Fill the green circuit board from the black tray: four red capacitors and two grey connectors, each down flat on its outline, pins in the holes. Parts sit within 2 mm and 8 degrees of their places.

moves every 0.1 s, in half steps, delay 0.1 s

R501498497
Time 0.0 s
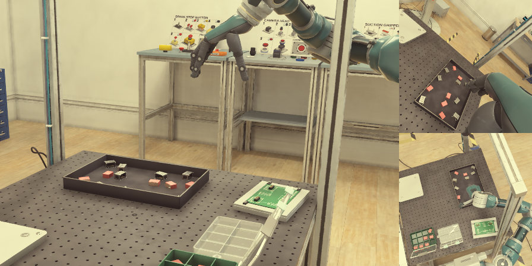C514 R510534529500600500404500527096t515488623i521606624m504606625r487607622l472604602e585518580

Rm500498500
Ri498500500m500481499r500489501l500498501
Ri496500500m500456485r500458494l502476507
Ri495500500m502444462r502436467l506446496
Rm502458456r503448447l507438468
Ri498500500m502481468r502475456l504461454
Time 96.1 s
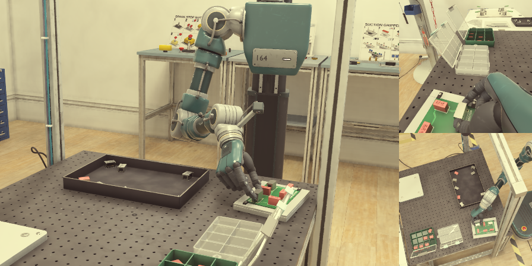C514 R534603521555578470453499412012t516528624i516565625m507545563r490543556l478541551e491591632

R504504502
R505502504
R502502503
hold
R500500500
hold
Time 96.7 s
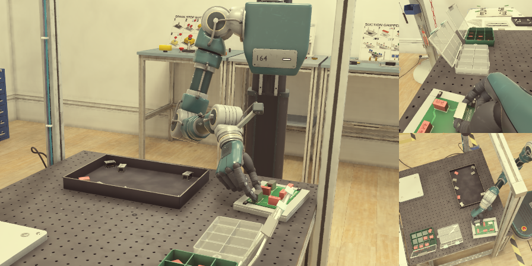C514 R534603521555578470453499412012t516528624i516565625m507545563r490543556l478541551e491591632

R502500499
R503502501
hold
R503502501
hold
hold
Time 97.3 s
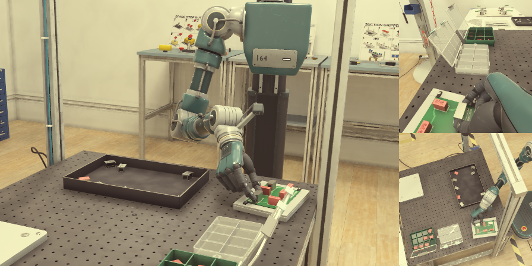C514 R534604521555578470453499412012t516528624i515565625m507545563r490543556l478541551e491591632

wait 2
R503502501
hold
R502504503
hold
R501504502
R502504499
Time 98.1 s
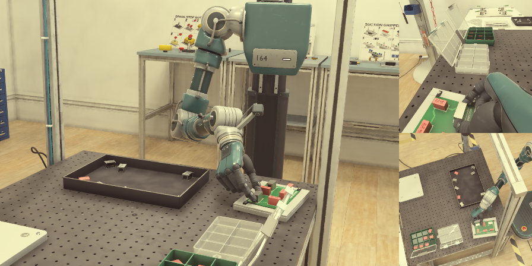C514 R534604521555578470453499412012t516528624i516564625m507545563r490543556l478541551e491591633

hold
R503502501
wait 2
Rt502524492i504476491
Rt500504499i500496499
Rt500499500i500501500
Rt500499500i499501500
Rt500499500i500502500
Rt500498500i500502500
Rt499494500i500507500m500499503r500498502l500499502
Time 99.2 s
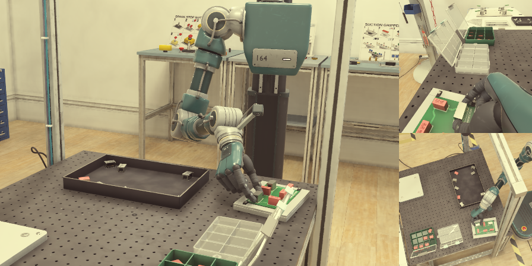C514 R534604521555578470453499412016t517525624i516567625m507545563r490543556l478541551e491591633

Rt499493500i500508500m500498507r500499504l501497503
Rt498494500i499508500m500498508r500497505l500498505
Ri499501500m500499507r500499506l500499503
Rt497497500i500498500m500500505r500500504l500500502
Ri500497500r500500504l501500502
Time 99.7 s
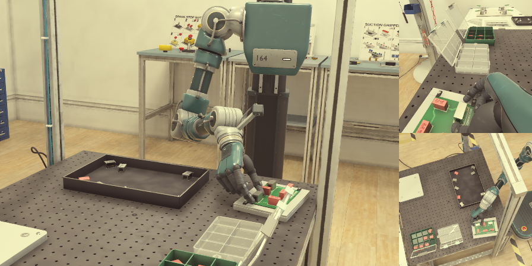C514 R534604521555578470453499412024t517520624i515575625m507543571r490540562l478539556e491591633

R500500500t496498501
R501498497r500500502
R501498497m500501501l500500502
R500498500t497500500r500500501
R500498500t497501500
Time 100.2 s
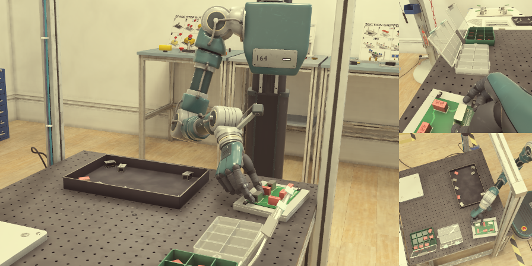C514 R534604520555578470453499412025t515518625i515573625m507544574r490540566l479539559e491591632

Rt497502500l500500501
Rt498502499
Rt498503499
hold
Rt499502500
R503498505t500502500
R502496508
R498492508t501500500
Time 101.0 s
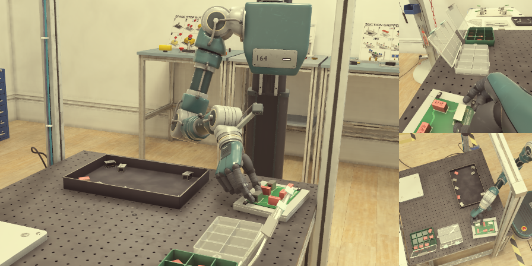C514 R534603521555578470453499412022t513522624i515573625m507544574r490540566l478539560e491591632

R494488506
R494486506t501499500
R496484505t501499500
R496484505
R495480508504498502500
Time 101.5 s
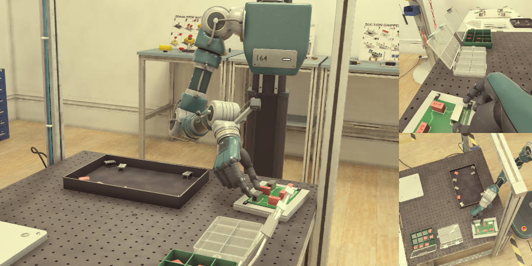C514 R532600522555578470453499412023t515521624i515573625m507544574r490540566l478539560e489591633

R493470516510494508500
R490458529521492515500t500496500i500504500
R484444547535488523500t500493500i500507500
R479438555541486529500
R483446545535490523500i500504500
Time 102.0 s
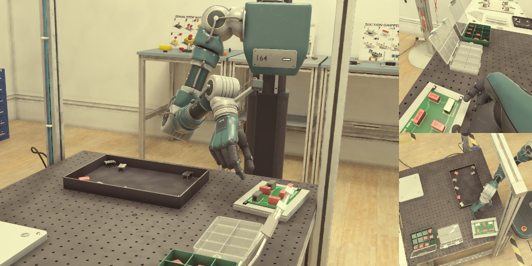C514 R527588532543590493459512409031t515515624i515579625m507544574r490540566l478539560e483585621

R491464531524494516500
R498482515
R500494504504498502500
hold
hold
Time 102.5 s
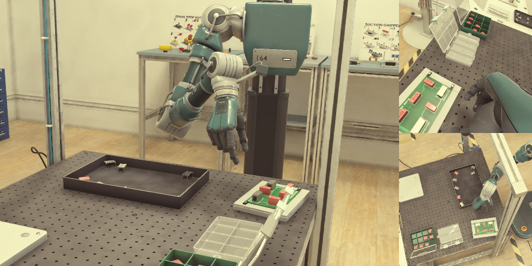C514 R525583537536593504461519410033t515514624i515580626m507544574r490540566l478539560e482582615

hold
R489498497500492500500
R474500492500480500500
R449500484500466500500
R428500478500454500500
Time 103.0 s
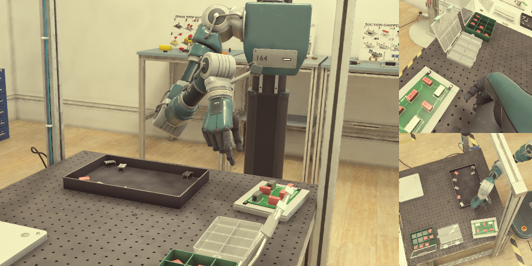C514 R519584535535593510474520405033t515514624i515580626m507544574r490540566l478539560e476580615

R418498477500446500500
R417498478500442500500
R418496477499444498500
R424498478497448499500
R443498483498460501500
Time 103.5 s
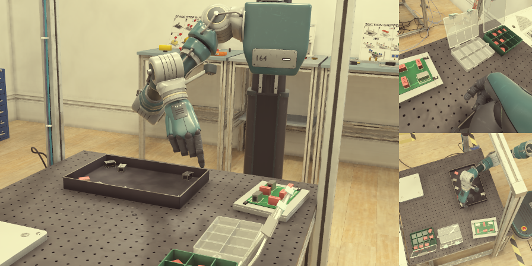C514 R498584529527593525520520404033t515514624i515580626m507544574r490540566l478539560e464571613

R464498491500474500500
R485498498
R497498502498498501500
hold
R503500501
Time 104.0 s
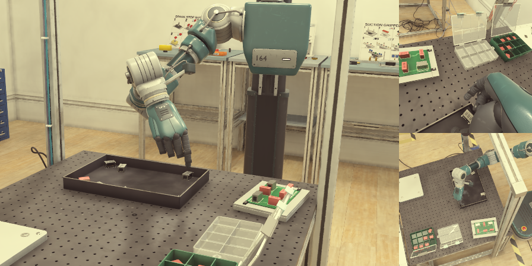C514 R491583528523593529536519409033t515514624i515580626m507544574r490540566l478539560e461566610

hold
hold
hold
hold
hold
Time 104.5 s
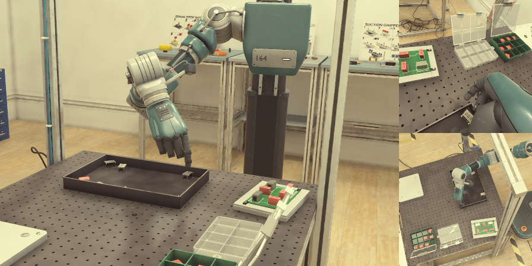C514 R491584527523593529536519409033t515514624i515580626m507544574r490540566l478539560e461566610

hold
hold
hold
hold
hold
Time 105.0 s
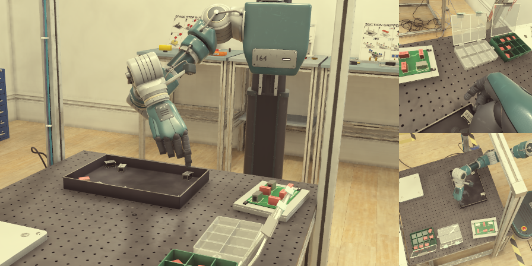C514 R491584527523593529536519409033t515514624i515580626m507544574r490540566l478539560e461566610

done
